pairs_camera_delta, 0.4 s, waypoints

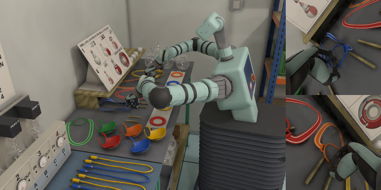R 44 -92 1839, 4 88 47, -96 -9 26, 0, tips 14 31 90, 16 42 92, 6 38 53. L -56 77 1519, 5 88 47, 90 17 -41, 0, tips 15 -32 91, 20 -42 92, 6 -37 53. Base. Camera 1596, -5 -88 -47

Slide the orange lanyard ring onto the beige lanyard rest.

R: position x=+11 y=+2 z=-4 rotation rx=+0.2 ry=+3.5 rz=+1.8 thumb thumb_x=+2 thumb_y=+6 thumb_z=-3 index index_x=+1 index_y=-6 index_z=-5 middle middle_x=+0 middle_y=+0 middle_z=+0 | L: position x=+7 y=-3 z=+1 rotation rx=-0.1 ry=-2.4 rz=-1.4 grip=+1 thumb thumb_x=+1 thumb_y=-6 thumb_z=-3 index index_x=-3 index_y=+5 index_z=-4 middle middle_x=+0 middle_y=+0 middle_z=+1 | base forward=+0 left=+0 turn_left=+0.0
